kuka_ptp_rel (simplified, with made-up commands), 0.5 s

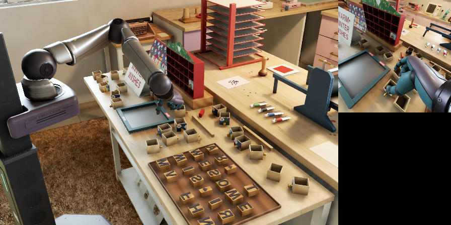R joints -3 82 -74 105 118 104 -96, 455 -202 120, -2 44 -90, 100 4 0, 37, tips 15 11 125, 15 82 126, 6 44 74, -10 40 66, -21 39 60. Torso joints 754. Base. Camera -339 -1151 788, 57 66 -49, 75 -66 -3

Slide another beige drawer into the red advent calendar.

PTP_REL {A1 8.29, A2 -2.73, A3 3.91, A4 -8.50, A5 -15.79, A6 2.58, A7 -18.32}
GRIP(37.7)
SET_torso({t1 0.9})
